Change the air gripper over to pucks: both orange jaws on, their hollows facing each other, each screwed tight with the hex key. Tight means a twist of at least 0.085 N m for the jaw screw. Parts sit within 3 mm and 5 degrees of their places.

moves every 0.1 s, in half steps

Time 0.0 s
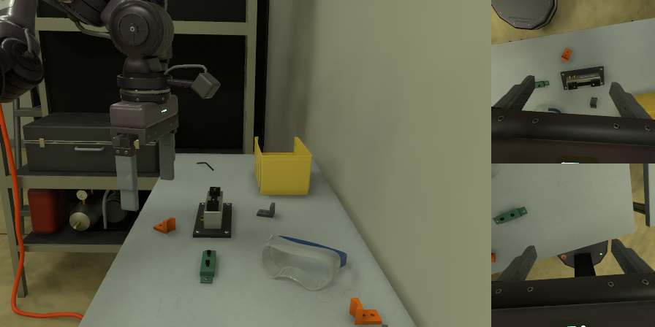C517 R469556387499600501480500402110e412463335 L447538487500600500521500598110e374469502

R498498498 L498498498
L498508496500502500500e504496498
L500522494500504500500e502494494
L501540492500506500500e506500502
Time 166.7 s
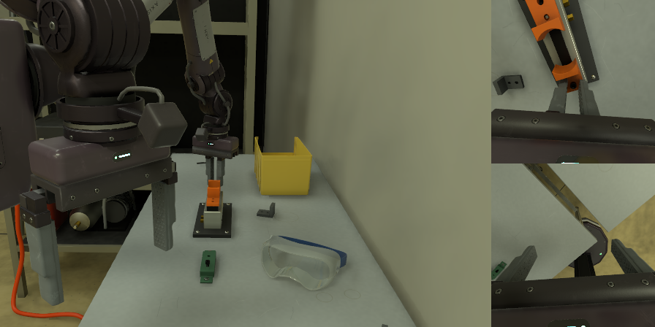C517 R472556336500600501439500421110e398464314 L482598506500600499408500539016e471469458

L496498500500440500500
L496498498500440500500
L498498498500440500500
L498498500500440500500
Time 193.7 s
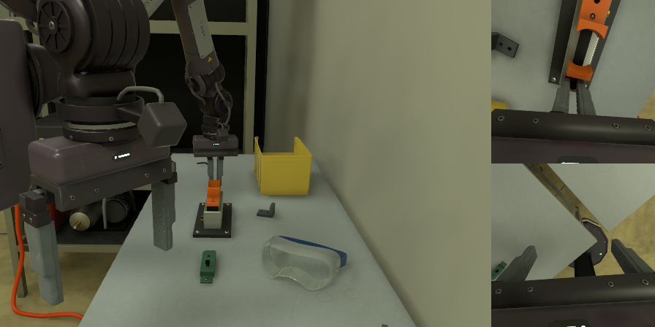C517 R472556336500600501439500421110e398464314 L482598506500600499401500489009e466467461

L498498500500578498500
L498498500500578500500
L498498500500578500500
L498498500500560500500
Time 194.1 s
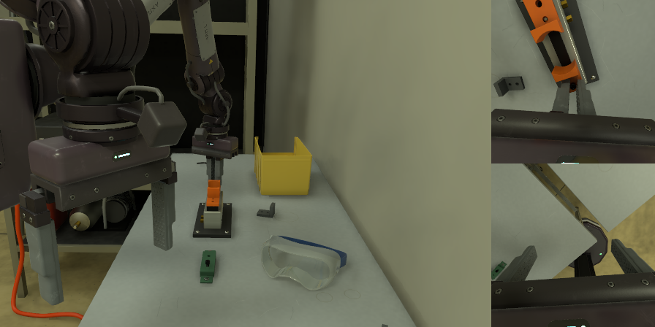C517 R472556336500600501439500421110e398464314 L482598506500600499411500546010e472469457

L498498500500528500500
hold
hold
L498498500500500500507
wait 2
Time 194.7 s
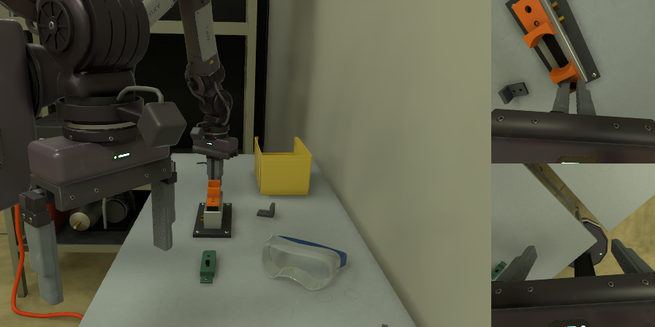C517 R471556336500600501439500421110e398464314 L482598506499600499414500552009e473470456

hold
hold
hold
hold
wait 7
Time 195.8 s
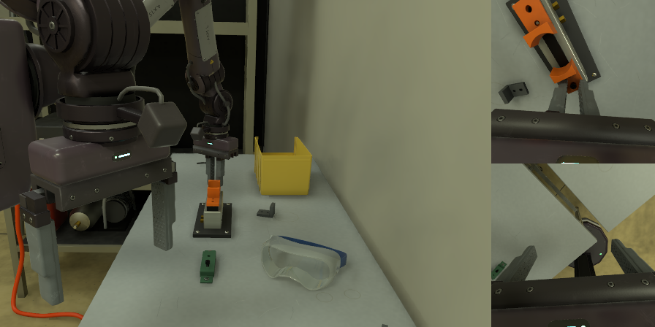C517 R472556336500600501439500421110e398464314 L482598506499600499414500552016e473470456

L496498498500486500500
L496498498500462500500
L498498500500446500500
L498498500500440500500
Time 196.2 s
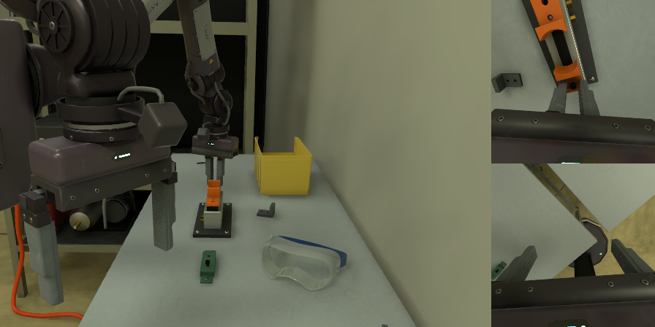C517 R472556336500600501439500421110e398464314 L482598506499600499404500529016e470469458

L496498500500438500500
L496498498500440500500
L498498498500442500500
L498498500500440500500
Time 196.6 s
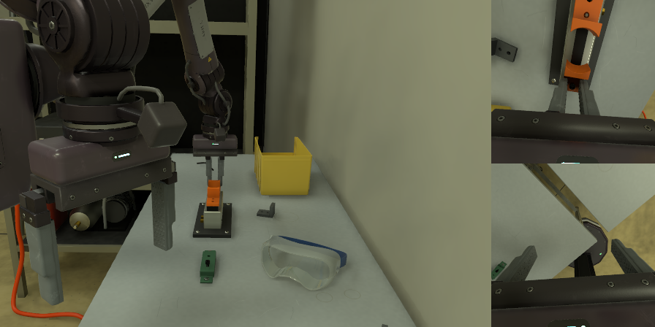C517 R471556336500600501439500421110e398464314 L482598506500600498401499488016e466467461

L498498500500440500500
L498498500500440500500
L498498500500440500500
L496498500500440500500
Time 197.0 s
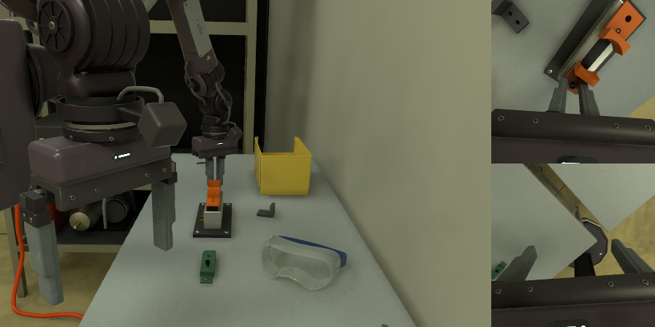C517 R472556336500600501439500421110e398464314 L482598506500600498420499440016e462466464

L496498500500440500500
L498498500500440500500
L500498500500442500500
L498498500500442500500
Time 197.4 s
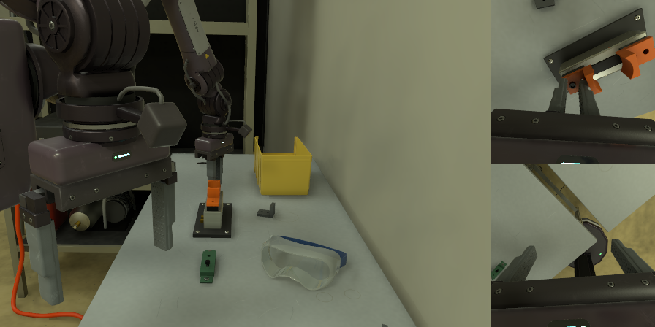C517 R471556336500600501439500421110e398464314 L482598506501600498455499411016e457465467

L498498498500440500500
L498500498500440500500
L498500500500440500500
L496498500500440502500
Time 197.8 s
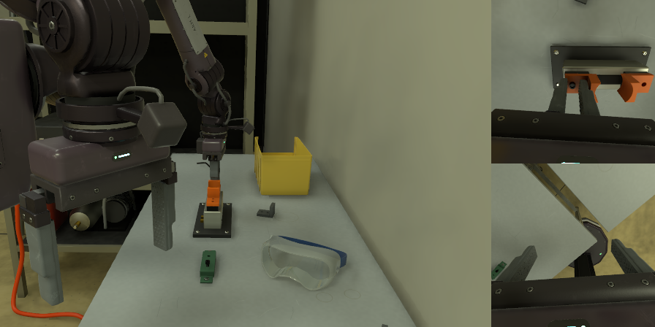C517 R471556336500600501439500421110e398464314 L483598506501600498501498400016e453465470

L498498500500440500500
L498498500500440500500
L496498500500442500500
L498498500500442500500
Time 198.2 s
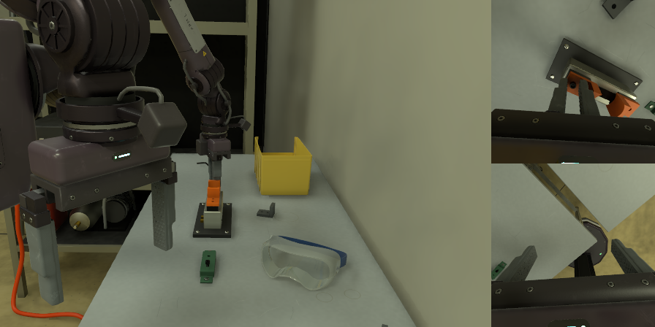C517 R472556336500600501439500421110e398464314 L483598507501600499545498411016e448465473

L498498498500440500500
L498498500500440500500
L498498500500440502500
L498498500500454502500
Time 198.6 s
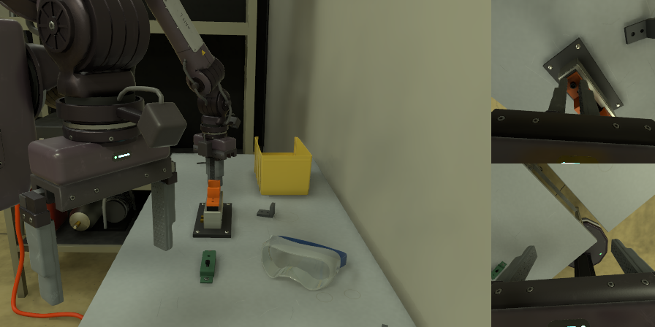C517 R471556336500600501439500421110e398464314 L483598507501600499580499441016e444466476

L498498498500480500500
hold
L496498498500500500500
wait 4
L496498500500500500497
hold
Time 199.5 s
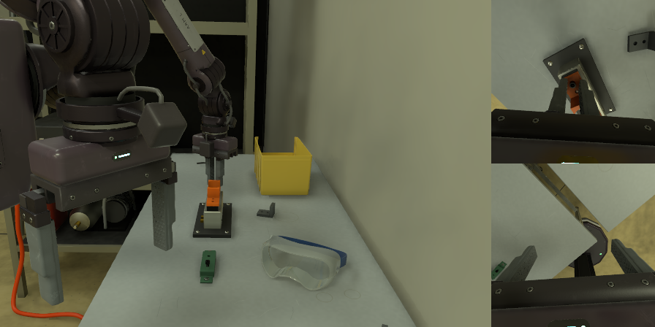C517 R472556336500600501439500421110e398464314 L483598507501600499586499448016e443467477

hold
L498500500
L498500500500500498497
hold
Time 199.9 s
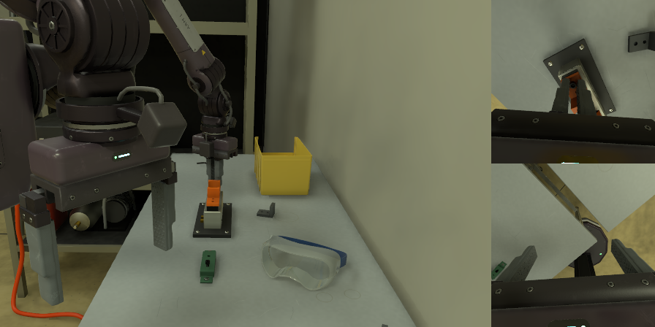C517 R472556336500600501439500421110e398464314 L482598507501600499586499448010e443467477

L498498500500500500497
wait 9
L498498498
hold
hold
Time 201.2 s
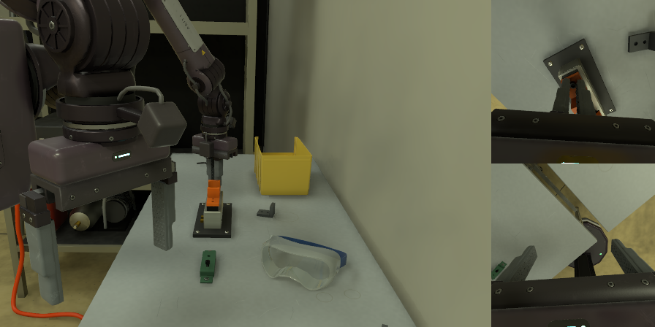C517 R472556336500600501439500421110e398464314 L482598507501600499586499448009e443467477

hold
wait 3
L498498500500518500500
L498498500500550498500
L498498500500572498500
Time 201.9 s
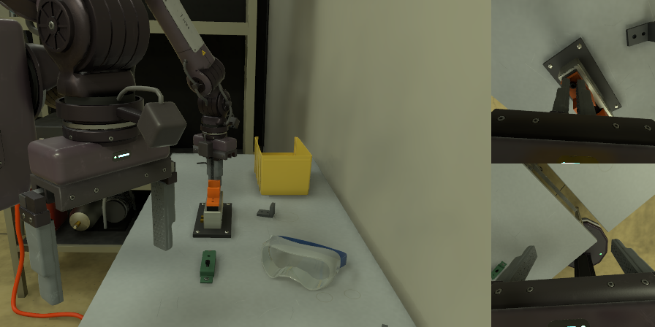C517 R471556336500600501439500421110e398464314 L482598507501600499575499434009e445466476

L498498498500578500500
L498498498500576500500
L498498500500576498500
L498498498500578498500
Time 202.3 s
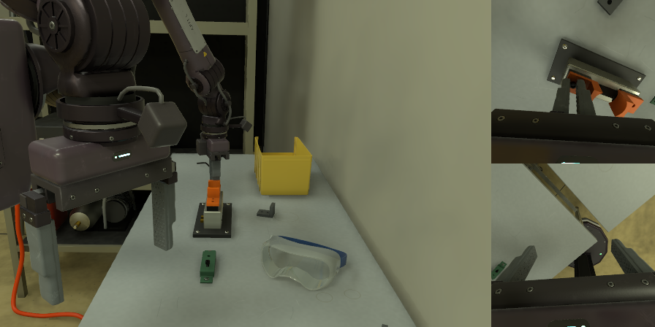C517 R472556336500600501439500421110e398464314 L482598507501600499525499403009e450465472

L498498498500578498500
L498498498500578498500
L498498498500578500500
L496498500500578500500
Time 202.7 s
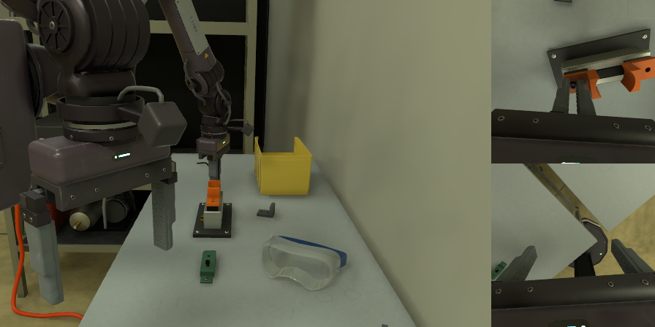C517 R472556336500600501439500421110e398464314 L483598506501600499466499406009e456465468

L496498500500576498500
L496498500500576498500
L498498500500578500500
L498498500500578500500
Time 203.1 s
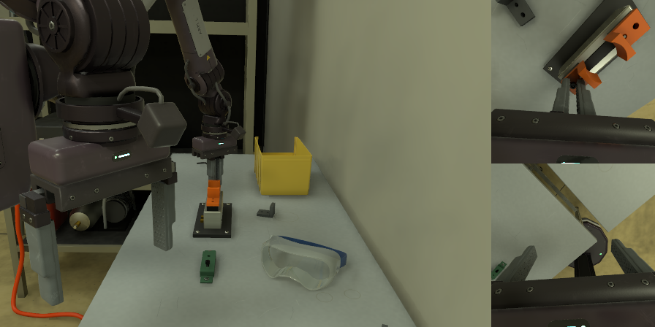C517 R471556336500600501439500421110e398464314 L482598506500600498419499441009e462466464

L498498500500578498500
L498498500500578498500
L498498500502578500500
L498498500502578500500
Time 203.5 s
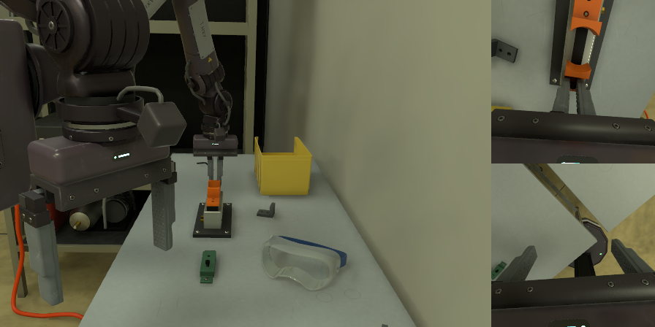C517 R471556336500600501439500421110e398464314 L482598506500600499400499497009e468468460

L498498500500576500500
L498498500500576498500
L498498500500560498500
L498498500500528500500
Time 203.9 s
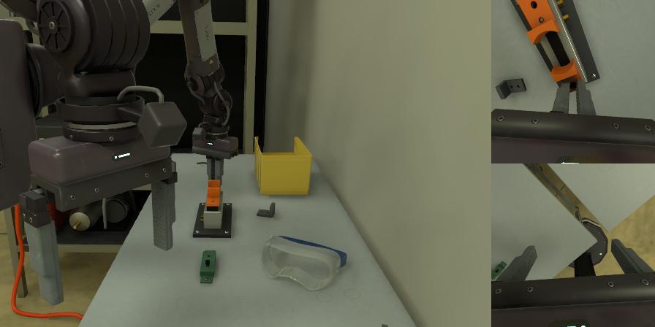C517 R472556336500600501439500421110e398464314 L482598506500600499413500549009e473470457

hold
hold
L498498500500500500507
hold
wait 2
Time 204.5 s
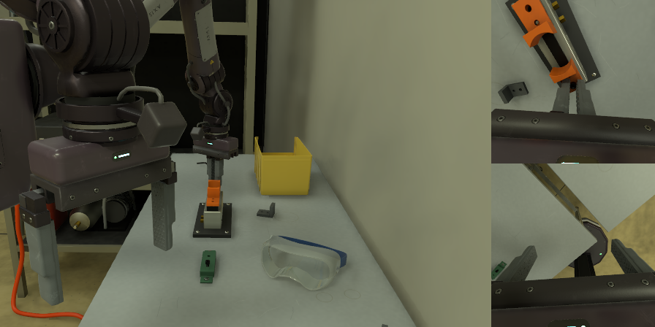C517 R471556336500600501439500421110e398464314 L482598506499600499414500552011e473470456

hold
hold
hold
hold
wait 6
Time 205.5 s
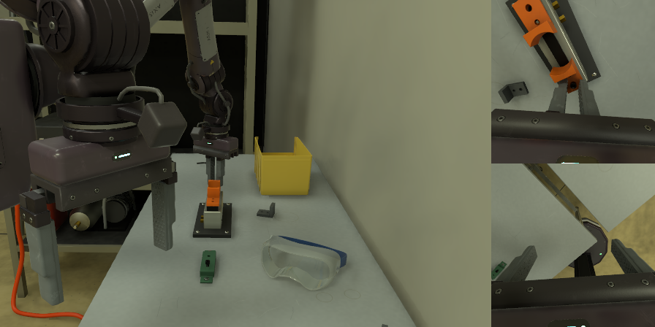C517 R472556336500600501439500421110e398464314 L482598506499600499414500552016e473470456

L496498498500486500500
L496498498500462500500
L496498500500446500500
L498498498500440500500
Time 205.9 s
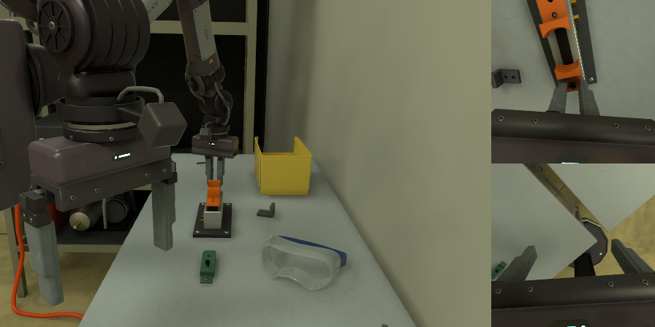C517 R472556336500600501439500421110e398464314 L482598506499600499403500523016e471469458

L498498498500440500500
L498498498500440500500
L496498500500440500500
L496498500500440500500
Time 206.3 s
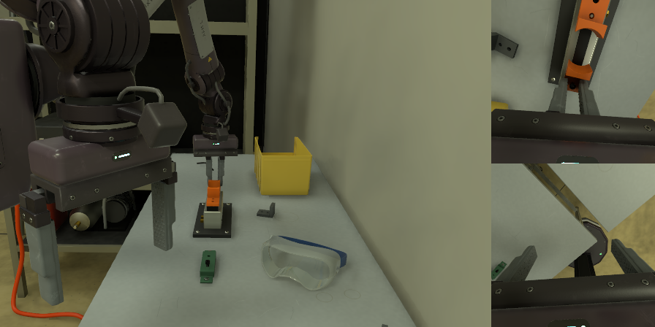C517 R472556336500600501439500421110e398464314 L482598506500600498403499477016e466467461

L498498500500440500500
L498498500500440500500
L498498500500440500500
L498498498500440500500
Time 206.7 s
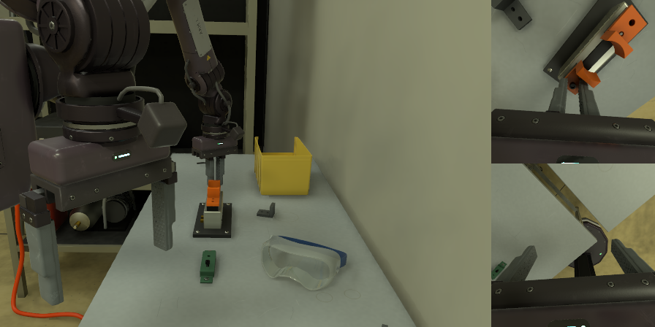C517 R472556336500600501439500421110e398464314 L482598506500600498420499440016e462466464

L498498498500440500500
L496498500500442500500
L496498500500440500500
L498498500500440500500
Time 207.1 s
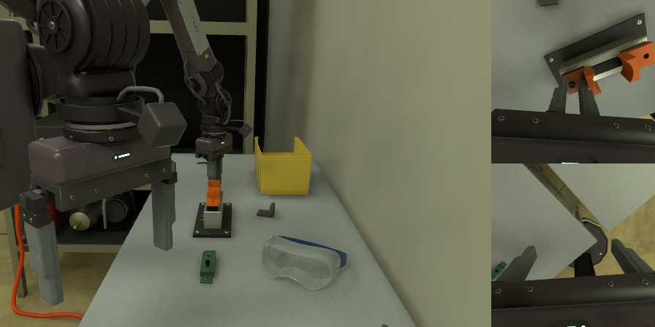C517 R472556336500600501439500421110e398464314 L482598506501600498461499408016e457465467

L498500500500442500500
L498500500500440500500
L498498500500440500500
L498498500500440500500
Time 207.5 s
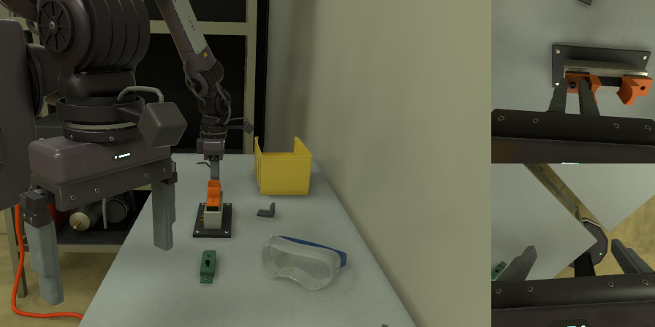C517 R472556336500600501439500421110e398464314 L483598506501600499506498400016e453465470

L498498500500440502500
L498498498500442502500
L498498498500442500500
L498498500500440500500
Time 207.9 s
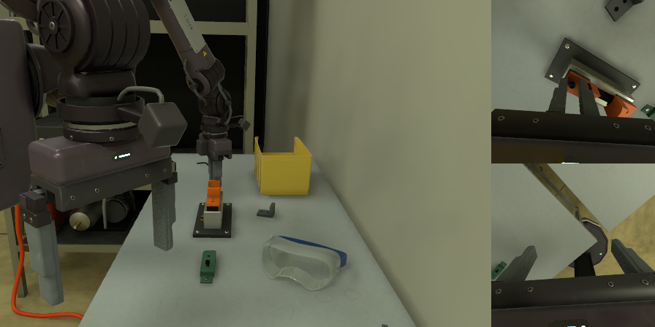C517 R472556336500600501439500421110e398464314 L483598506501600499545498411016e448465473

L498498500500440500500
L498498500500440500500
L496498498500440500500
L496498500500454500500
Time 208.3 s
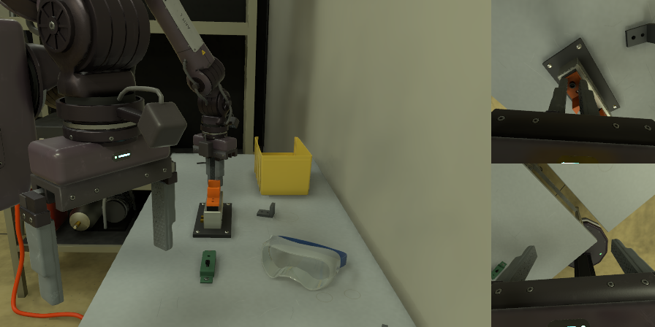C517 R472556336500600501439500421110e398464314 L483598506501600499583498444016e444466476

L496498500500478500500
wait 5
L498498500
hold
hold
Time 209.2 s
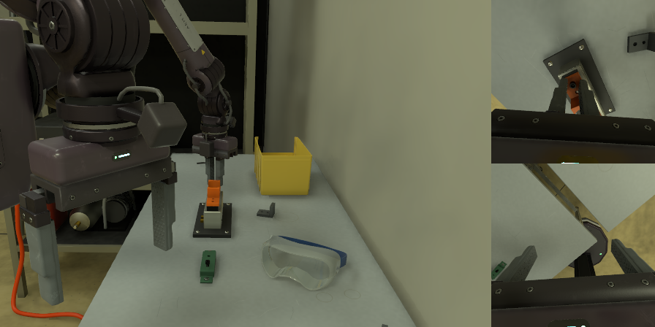C517 R472556336500600501439500421110e398464314 L483598507501600499586499449016e443466477

hold
L498500498500500500497
hold
L498498500
L498498500500500500497
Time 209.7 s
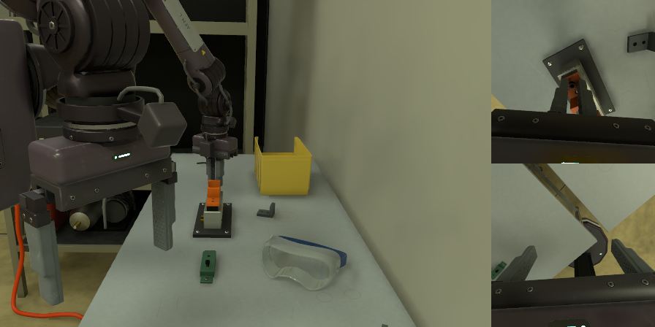C517 R472556336500600501439500421110e398464314 L483598507501600499586499449011e443467477

hold
L498498500500500500497
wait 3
L498498498
hold
hold
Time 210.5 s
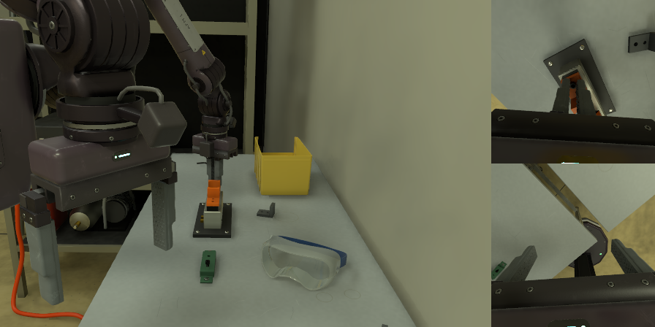C517 R471556336500600501439500421110e398464314 L482598507501600499586499449009e443467477

hold
hold
hold
L498498500
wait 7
L498498500500518498500
L498498500500548498500
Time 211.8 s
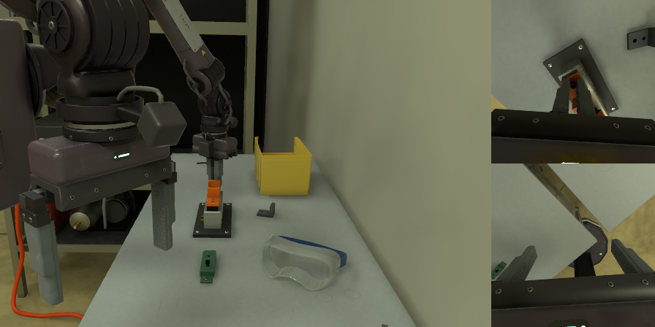C517 R471556336500600501439500421110e398464314 L483598507501600499580498440009e444467476

L498498498500566500500
L498498498502572500500
L498498498500572498500
L498498498500572498500
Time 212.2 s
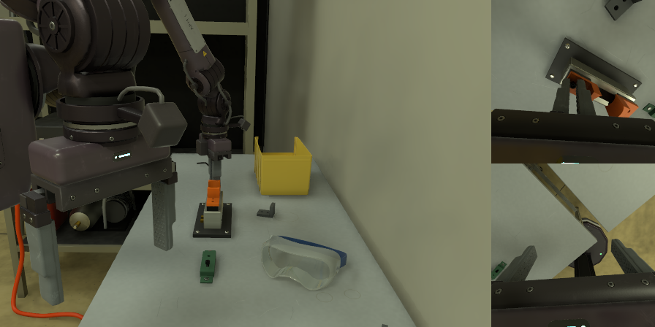C517 R472556336500600501439500421110e398464314 L483598507501600499537498407009e449465473

L498498500500572498500
L498498498500572500500
L498498498500572500500
L498498498500572498500
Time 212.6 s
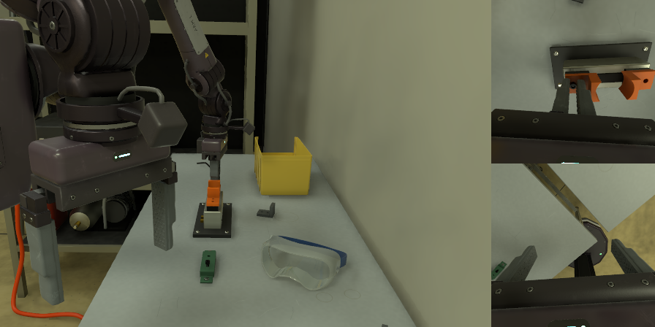C517 R472556336500600501439500421110e398464314 L483598506501600499482499402010e454465469

L498498498500572498500
L496498500500572500500
L496498500500572500500
L498498500500572500500
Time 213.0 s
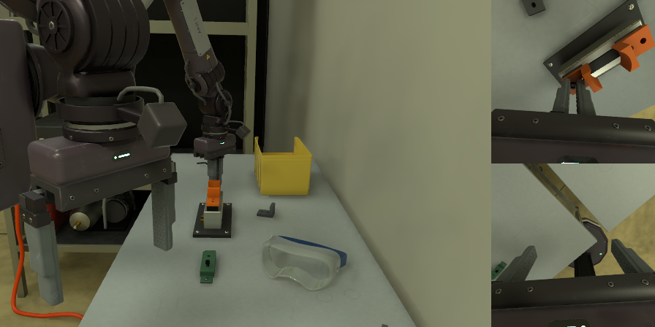C517 R472556336500600501439500421110e398464314 L482598506500600498432499426009e460466465

L498498500500572498500
L496498500500556498500
L496498500500526500500
hold
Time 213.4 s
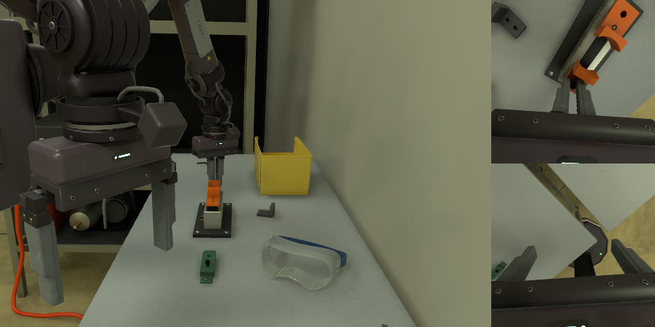C517 R472556336500600501439500421110e398464314 L482598506500600498412499452009e463466463

hold
L498498500500500500507
hold
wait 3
L496500500
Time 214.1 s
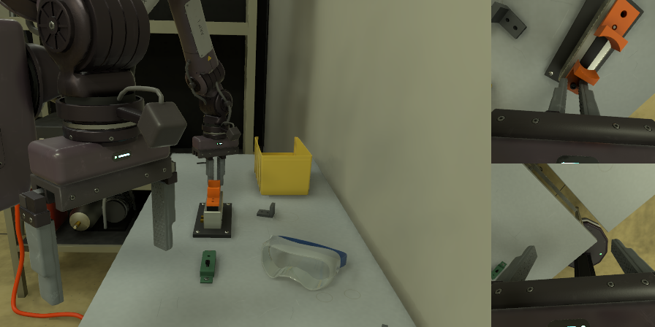C517 R472556336500600501439500421110e398464314 L482598506500600498412499452016e463466463

hold
hold
hold
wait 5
Le491498509
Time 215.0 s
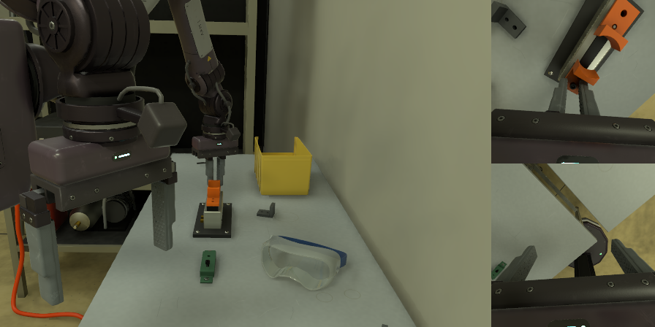C517 R472556336500600501439500421110e398464314 L482598506500600498412499452016e463466463

Le469494522
L498498500e456494533
Le452498535
Le450502535
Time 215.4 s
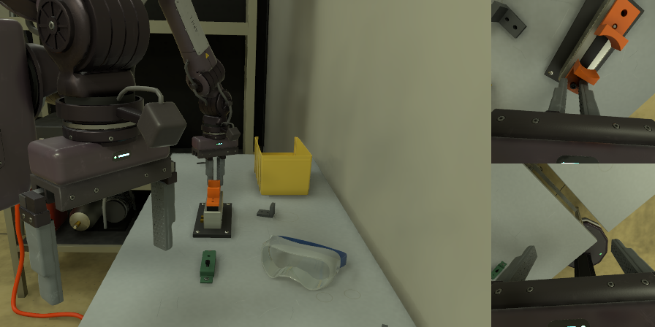C517 R471556336500600501439500421110e398463314 L482598506500600498412499452016e455465469

Le452506535
Le454510537
Le454514537
Le454518535
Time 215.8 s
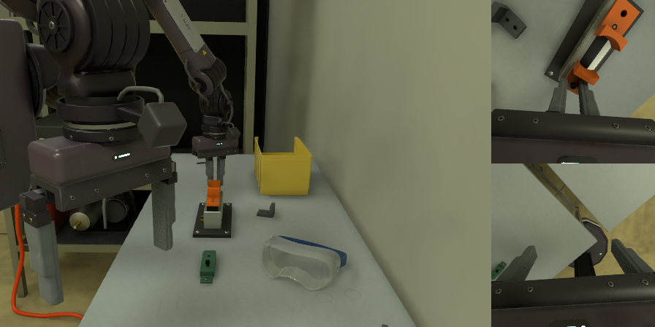C517 R472556336500600501439500421110e398464314 L482598506500600498412499452016e443467477

Le456522535
Le458526535
Le460530535
Le460534535
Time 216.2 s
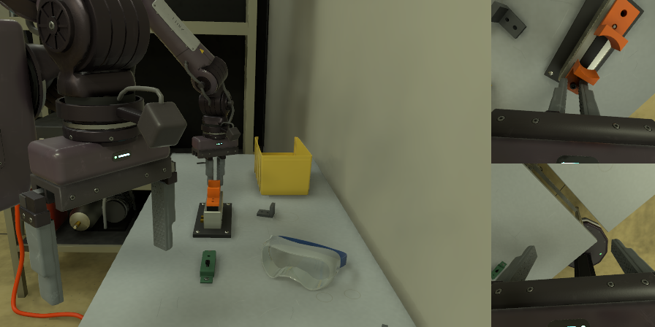C517 R472556336500600501439500421110e398464314 L482598506500600498412499452016e433473485

Le462536532
Le464540530
Le466544530
Le468548530
